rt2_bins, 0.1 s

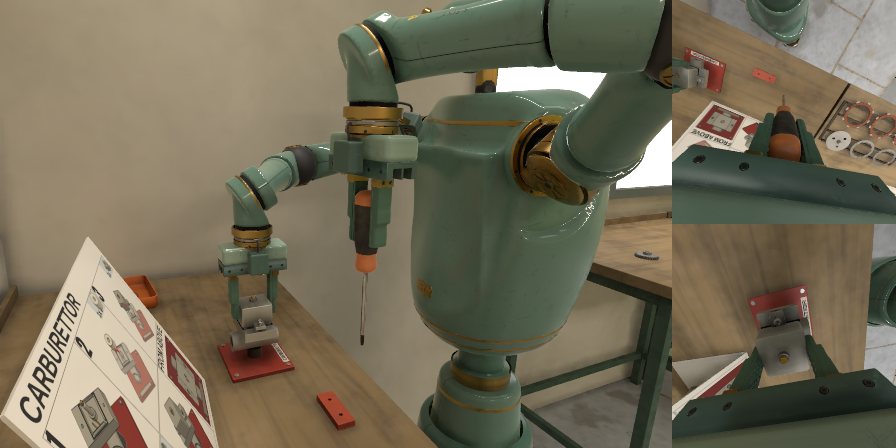R 488 8 102, 0 0 -100, -98 -18 0, 55. L 369 264 302, 0 0 -100, -34 94 0, 29. Base. Camera 554 780 444, -26 -94 -23, -96 26 3

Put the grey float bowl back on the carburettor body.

0 127 127 128 128 128 128 142 128 128 128 128 128 128 255 128 128 128
